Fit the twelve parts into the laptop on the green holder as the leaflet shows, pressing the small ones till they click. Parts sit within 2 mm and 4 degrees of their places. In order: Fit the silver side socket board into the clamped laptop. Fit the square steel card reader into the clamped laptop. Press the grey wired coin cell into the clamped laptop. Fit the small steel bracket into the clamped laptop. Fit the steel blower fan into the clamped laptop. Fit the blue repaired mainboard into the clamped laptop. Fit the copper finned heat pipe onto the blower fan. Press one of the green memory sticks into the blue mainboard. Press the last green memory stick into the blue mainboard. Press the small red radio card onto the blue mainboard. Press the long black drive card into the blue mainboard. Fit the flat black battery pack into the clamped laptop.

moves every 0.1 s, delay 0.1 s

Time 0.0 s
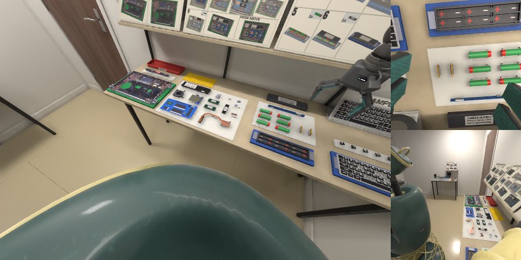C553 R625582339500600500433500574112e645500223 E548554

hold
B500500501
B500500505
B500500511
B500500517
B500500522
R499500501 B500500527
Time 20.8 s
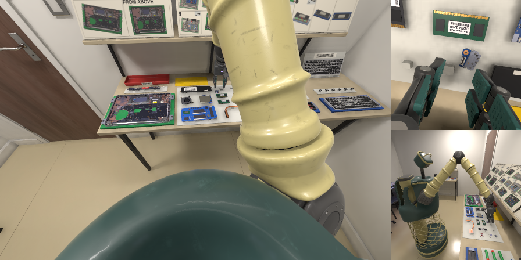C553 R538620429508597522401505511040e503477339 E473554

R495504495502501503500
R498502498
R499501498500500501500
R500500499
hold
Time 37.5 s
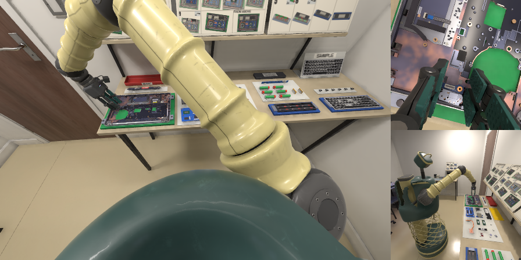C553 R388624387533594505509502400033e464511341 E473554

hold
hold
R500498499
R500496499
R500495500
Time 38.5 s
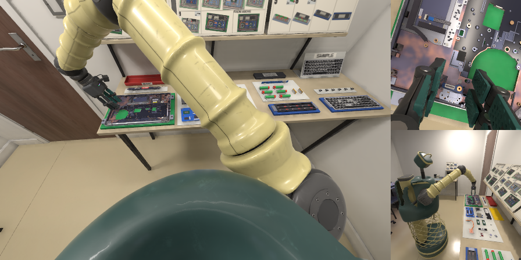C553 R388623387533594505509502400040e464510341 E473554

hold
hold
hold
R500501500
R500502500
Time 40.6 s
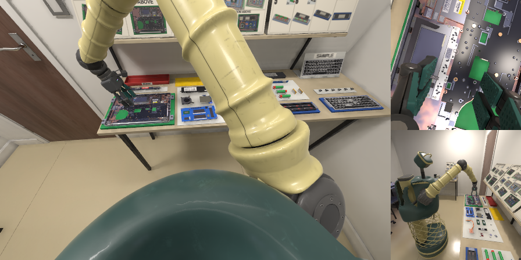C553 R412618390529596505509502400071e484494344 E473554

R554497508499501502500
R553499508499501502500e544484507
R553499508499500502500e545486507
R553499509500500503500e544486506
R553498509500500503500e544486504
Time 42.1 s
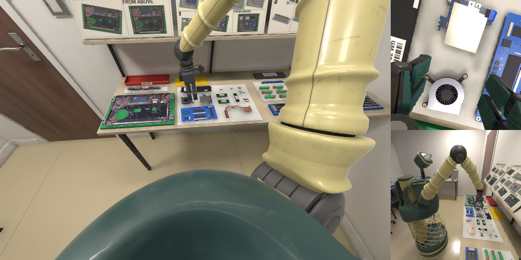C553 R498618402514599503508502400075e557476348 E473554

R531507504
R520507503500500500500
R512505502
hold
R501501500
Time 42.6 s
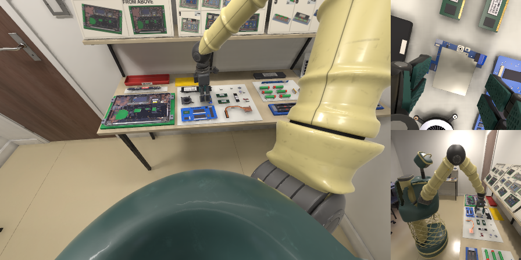C553 R513621404511599502509501400075e570477348 E473554

hold
hold
R499505502499500500500
R499510503498500501500
R500511503
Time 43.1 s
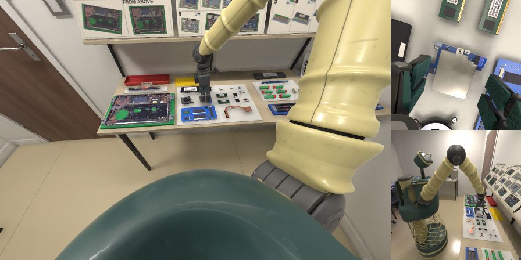C553 R514622405511599502508501400075e569478349 E473554

R499509501
R499505499
R499502499
hold
hold
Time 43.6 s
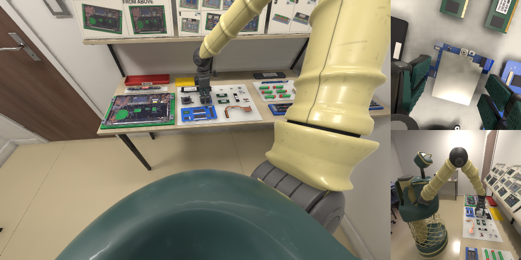C553 R514627405510599501508500400075e569481351 E473554

R500500500
hold
R500500499500500500471
hold
hold
hold
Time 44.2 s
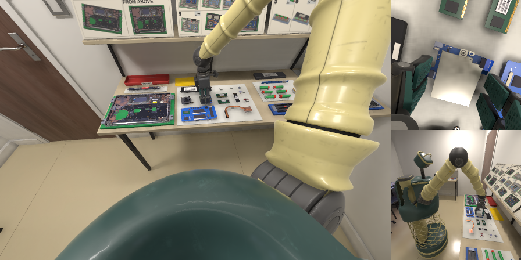C553 R514627405510599501508500400064e569481351 E473554

hold
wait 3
R500496500
R498492500
R491488499
R481486498
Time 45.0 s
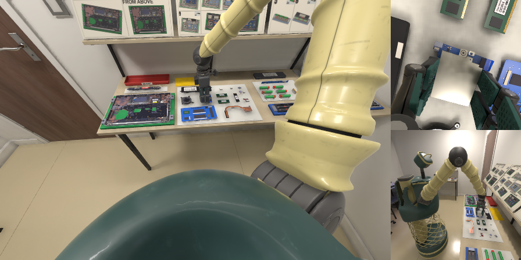C553 R513625405510599501508500400055e569480350 E473554

R468487498e482497501
R459490499e474499504
R452493499e467500506
R448494497e464502506
R446495497e463503506
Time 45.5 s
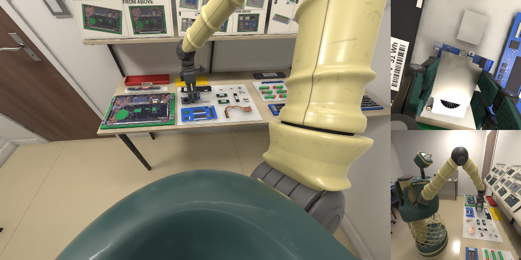C553 R493619404511599501508500400055e558479351 E473554

R446496497e463505506
R446496498e462506505
R446497498e462507504
R446497498e463508503
R447498498e463510503
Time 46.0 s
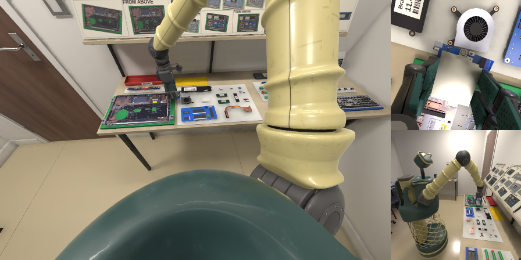C553 R464617403511599500508499400055e537481354 E473554

R448498499e463511503
R448499499
R447499498
R447499497
R447500497
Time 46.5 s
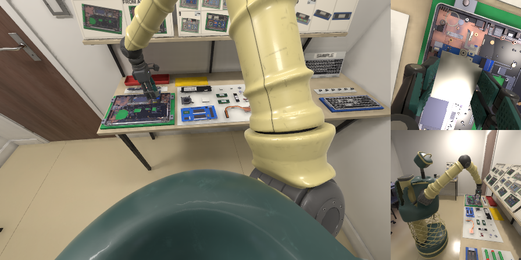C553 R435616402511599500508499400055e516487355 E473554

R446501497500500501500
R446502499e463521500
R446503499e464524501
R448505499
R450506498
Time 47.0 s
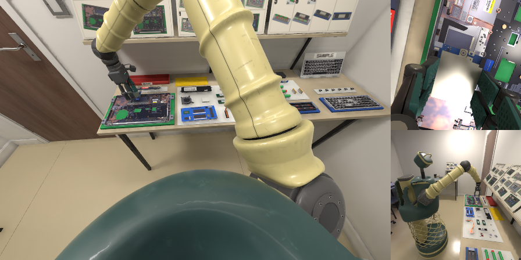C553 R406617401511599500508499400055e494498355 E473554

R458505498
R468505498
R480506499
R488506499
R494504499
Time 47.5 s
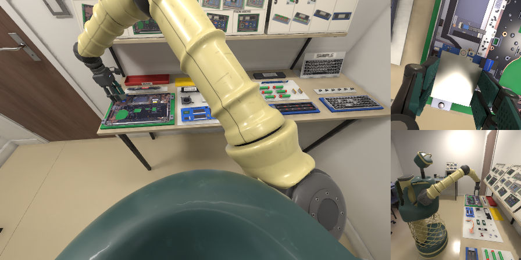C553 R388621400511599500508499400055e479509353 E473554

hold
hold
hold
R501500500
hold
R501503501
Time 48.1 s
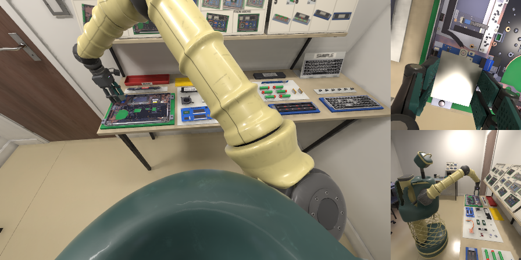C553 R387621400510599500508499400055e478510353 E473554

R501507501
R500508500
R499506500
R499503500
R500502500
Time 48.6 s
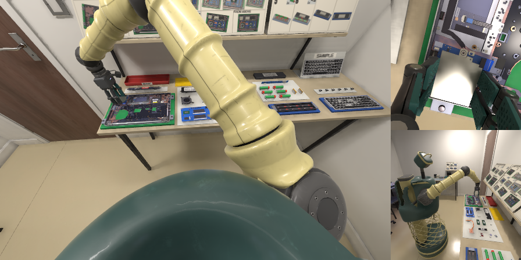C553 R387625401510599500508499400055e477512353 E473554

R500501500
hold
hold
R500500499
hold
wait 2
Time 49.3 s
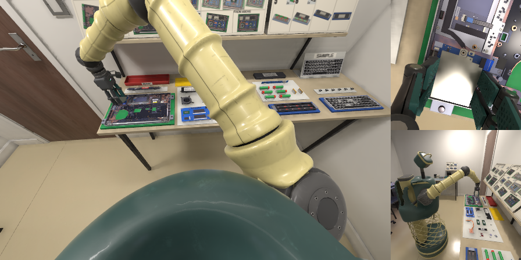C553 R387625401510599500508500400055e477512353 E473554

R500500500500500500515
R500500500500500500506
hold
hold
R501499500
R501497499
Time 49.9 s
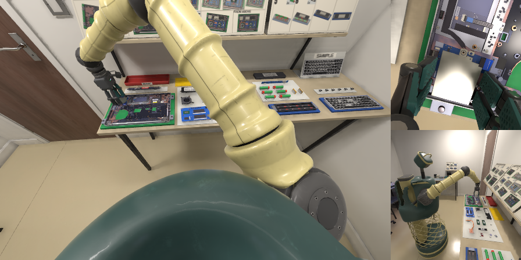C553 R387625401510599500508499400061e477512353 E473554

R500495500
hold
hold
hold
R500499500500500502460
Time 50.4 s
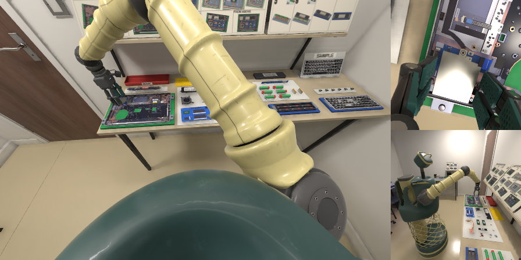C553 R387624401510599500508499400061e477511353 E473554

R501498500500500504460
R501499500500500505460
R501500500500500506470
R500501500500500505500
R500500501500500503500
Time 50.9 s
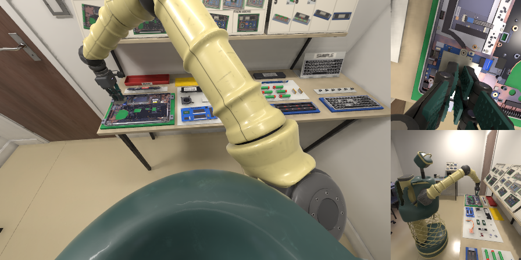C553 R387624401503600500508500400007e481509354 E473554

hold
hold
R500500499500500500495
hold
R500500500
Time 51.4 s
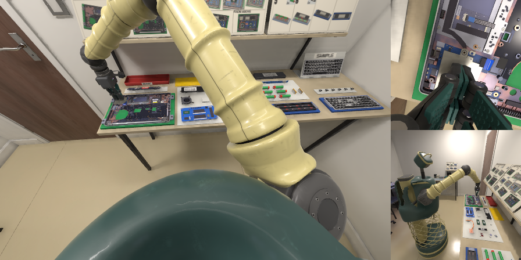C553 R387624401501600500508500400000e483509355 E473554

R500504500
R500507500
R500506500
R500503500
R500501499
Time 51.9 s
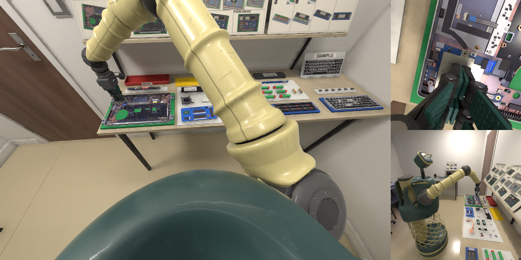C553 R387626401501600500508500400000e482510355 E473554

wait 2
R500497500
R501493500
R510489501500500501500
R521488502499500502514e523486506
R533489504499500502513e533482507
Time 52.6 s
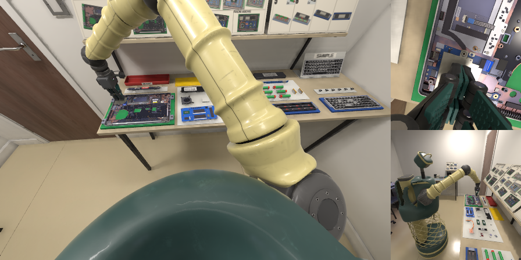C553 R389624401500600501508500400000e484507355 E473554

R541490505500500503500e540479507
R549491504500500503500e546477507
R554491505500500503500e550478507
R556495506499500503500
R557498505499500503500
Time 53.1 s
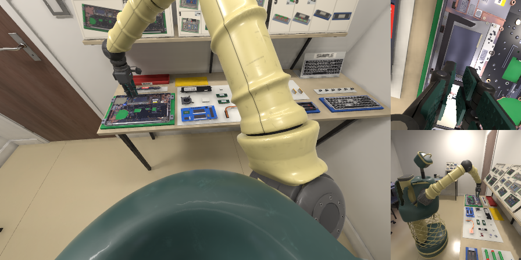C553 R412618403494600501508501400013e507496359 E473554

R557498504499500503500
R558496504500500503500
R558495505500500503500
R556496506499500503500
R554497506499500503500e557499501
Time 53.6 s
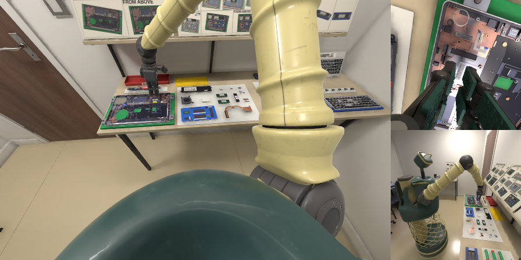C553 R443617406488599500508501400013e536488360 E473554

R553499505499500503500
R554499504500500503500
R554498504500500503500
R554499505500500503500
R555501506499500503500
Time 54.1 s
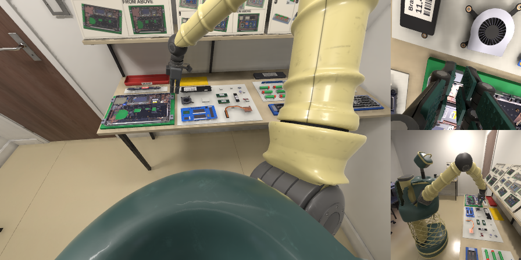C553 R473616409480598500508501400013e566488358 E473554

R556502507499500503500e559513491
R557502507500500503500e559515489
R556501506500500503500e556516486
R554501505500500502500e554518483
R553502505500500502500e553520482
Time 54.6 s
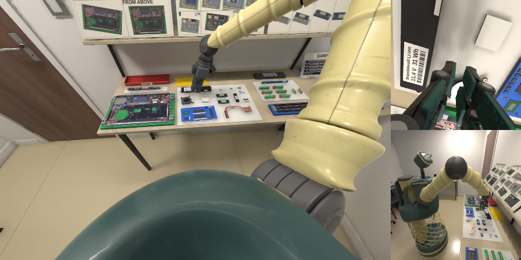C553 R503617412474596499508501400013e598495352 E473554

R554502505499500503500
R554503505499500503500
R555504505500500503500
R555503506500500502500
R554501507500500502500e541527475
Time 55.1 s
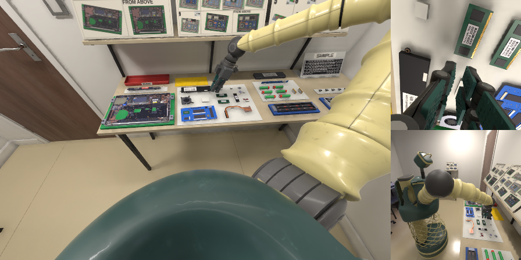C554 R532619414467594499508501400013e627508340 E473554

R545501506500500502500e533524479
R536501504e515504484
R531501504499500501500e489471490
R530500503500500501500e475455493
R529501503e477462495
